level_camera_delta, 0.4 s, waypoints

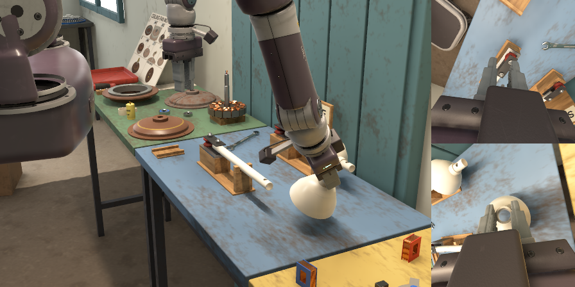R 213 429 961, 36 77 53, 29 44 -85, 25. L -88 334 1331, 0 100 0, 70 1 72, 21. Camera 1368, -1 35 94, 100 2 0

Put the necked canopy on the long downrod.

R466503491529521537475 L500500500500500500500
